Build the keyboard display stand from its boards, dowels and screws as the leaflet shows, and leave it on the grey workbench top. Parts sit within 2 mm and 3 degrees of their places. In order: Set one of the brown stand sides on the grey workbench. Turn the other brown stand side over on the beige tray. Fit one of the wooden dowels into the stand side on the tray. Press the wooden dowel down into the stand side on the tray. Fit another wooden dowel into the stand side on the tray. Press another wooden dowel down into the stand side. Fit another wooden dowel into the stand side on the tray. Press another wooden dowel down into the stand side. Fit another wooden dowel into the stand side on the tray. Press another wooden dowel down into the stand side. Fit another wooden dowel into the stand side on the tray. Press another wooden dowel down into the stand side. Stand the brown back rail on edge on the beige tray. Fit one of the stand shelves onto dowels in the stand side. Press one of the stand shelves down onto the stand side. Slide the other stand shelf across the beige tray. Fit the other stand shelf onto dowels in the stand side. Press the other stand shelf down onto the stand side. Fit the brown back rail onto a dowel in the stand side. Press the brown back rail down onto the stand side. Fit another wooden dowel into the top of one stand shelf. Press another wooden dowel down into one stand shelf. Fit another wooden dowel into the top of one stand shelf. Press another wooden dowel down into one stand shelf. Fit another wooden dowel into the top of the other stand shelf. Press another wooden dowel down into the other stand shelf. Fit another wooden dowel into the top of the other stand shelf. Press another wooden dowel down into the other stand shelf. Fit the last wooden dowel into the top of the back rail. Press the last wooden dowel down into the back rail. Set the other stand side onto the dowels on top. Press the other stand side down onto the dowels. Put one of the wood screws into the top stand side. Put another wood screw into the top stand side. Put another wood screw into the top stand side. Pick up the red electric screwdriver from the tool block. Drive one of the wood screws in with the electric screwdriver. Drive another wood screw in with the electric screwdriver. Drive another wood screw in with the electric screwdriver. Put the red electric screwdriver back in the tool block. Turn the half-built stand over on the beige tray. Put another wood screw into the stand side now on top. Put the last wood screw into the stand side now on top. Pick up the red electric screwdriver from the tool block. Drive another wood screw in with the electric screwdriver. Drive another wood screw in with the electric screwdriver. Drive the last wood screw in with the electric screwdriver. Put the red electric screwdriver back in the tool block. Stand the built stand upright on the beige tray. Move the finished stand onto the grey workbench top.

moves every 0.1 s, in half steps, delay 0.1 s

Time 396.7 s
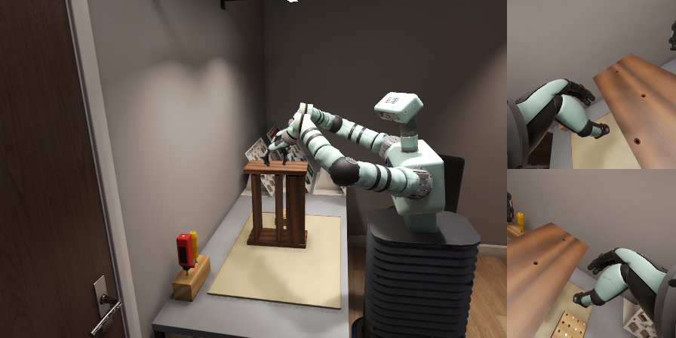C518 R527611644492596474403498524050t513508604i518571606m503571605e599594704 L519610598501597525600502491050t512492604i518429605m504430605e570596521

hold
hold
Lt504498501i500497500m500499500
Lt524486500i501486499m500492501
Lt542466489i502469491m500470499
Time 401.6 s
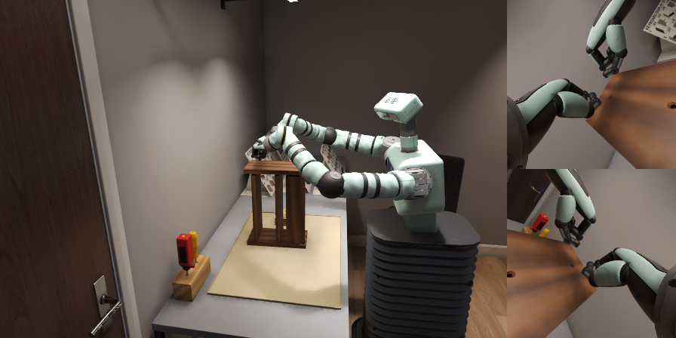C518 R503615634470595489411468468000t529555586i517536554m504534554e589607692 L499615613475594521572533439000t529445585i517465553m505467553e563610532

L504510501
hold
hold
R504510499 L502510499
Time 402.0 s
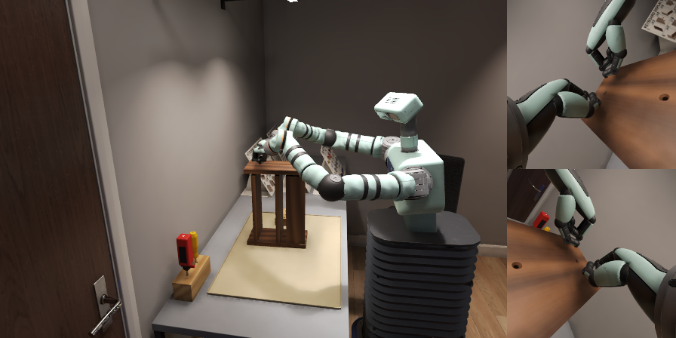C518 R503618634469594489411467468000t529555586i517536554m504534554e590609694 L499618613475594521572533439000t529445585i517465553m505467553e563613531

R504520499502500499500 L503520497
R502520501 L502520499
R500518500 L502518501
R502516501 L502518501
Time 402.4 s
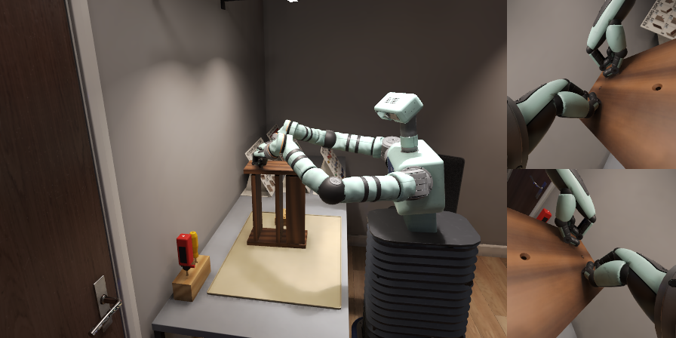C518 R503622634469595489411468468000t529556585i517536554m504534554e590611694 L499622613475594522572533439000t529443584i517465553m505467553e563615530

R500520500 L499522502499500498500t500502502
R496524501t500497502 L495526503
R494528500i500499500 L493528504
R492530500 L492530506t500505504
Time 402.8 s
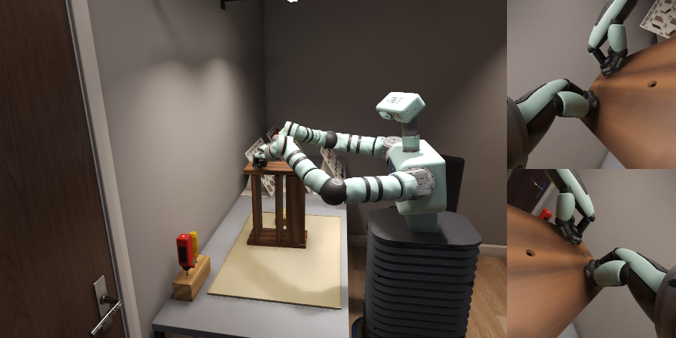C518 R504624634469594489411467468000t529559581i517536553m504534554e589613694 L500623613475594522572533439000t529441582i517464553m505467553e563616530

R490532499 L490534505
R487534501t500494505 L490536505t500506505
R487536501t500493506 L490538507t500507506
Rt500492507 L488538507t500508507
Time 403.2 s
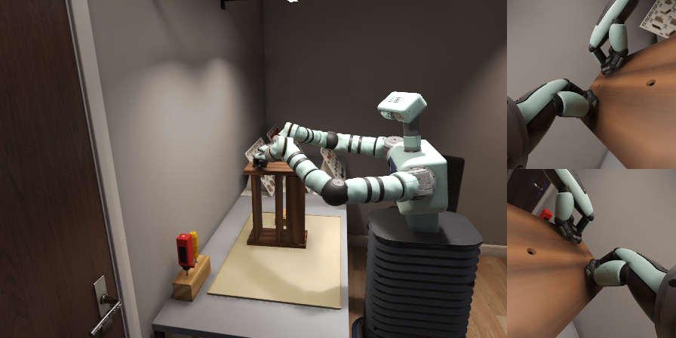C518 R504624635469594488411467469000t529560580i517536553m504534554e589614694 L500624612475594523572533439000t529440580i517464553m505467553e563617530

Lt500509507
Rt500491508 Lt500510508
Rt500490509 Lt500510509
Rt500489509 Lt500511509
Rt499488510 Lt500512510
